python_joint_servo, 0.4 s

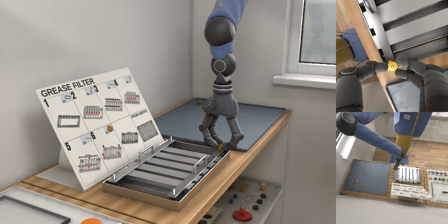R joints 102 19 -130 124 -54 -9 -156, 548 -59 45, 0 0 -100, 96 -29 0, 15, tips 0 -20 158, 15 17 161, -15 18 160. Torso joints 843. Base. Camera 56 973 488, 54 -80 -28, -83 -56 -1
arm.servo_j([1.787, 0.335, -2.270, 2.162, -0.938, -0.158, -2.716])
arm.gripper.move(0.015)
arm.move_thumb(0.000, -0.020, 0.158)
arm.move_index(0.015, 0.017, 0.161)
arm.move_middle(-0.015, 0.018, 0.160)
torso.move(0.843)
base.move(0.000, 0.000, 0.000)

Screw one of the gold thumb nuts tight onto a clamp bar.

arm.servo_j([1.734, 0.370, -2.202, 2.158, -1.011, -0.180, -1.962])
arm.gripper.move(0.001)
arm.move_thumb(0.000, -0.013, 0.155)
arm.move_index(0.015, 0.010, 0.158)
arm.move_middle(-0.015, 0.011, 0.157)
torso.move(0.845)
